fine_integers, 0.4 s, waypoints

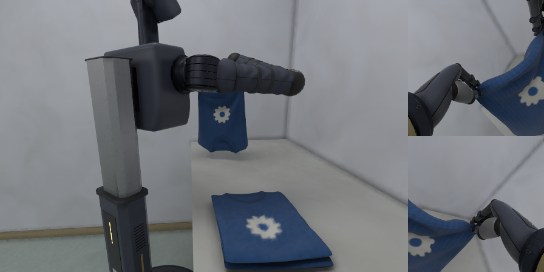R 604 -72 435, 47 13 -87, 84 22 49, 0, tips 14 38 124, 22 51 126, 1 51 126, -13 47 122, -27 49 109. L 532 140 427, 48 4 -88, -88 -8 -48, 2, tips 17 -36 125, 22 -53 126, 4 -52 126, -13 -47 122, -28 -48 109. Base. Camera -482 -643 447, 77 59 -23, 60 -80 -2
60365,-7243,43545,16918,21962,5801,0,1370,3791,12415,2198,5145,12603,148,5127,12636,-1274,4672,12203,-2719,4898,10903,53211,13957,42701,-20158,18491,-4667,151,1658,-3581,12455,2198,-5278,12641,381,-5185,12575,-1255,-4675,12176,-2796,-4841,10949,0,0,0

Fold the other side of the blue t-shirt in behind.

56784,-7714,44132,17902,20794,5529,0,2013,7503,10406,1799,2745,11368,521,3788,11878,-1274,4666,12204,-2754,4936,10902,53736,14974,43948,-19177,19520,-5120,0,2035,-7371,10515,1810,-2736,11426,490,-3989,11929,-1254,-4749,12174,-2788,-4838,10949,-1,0,0
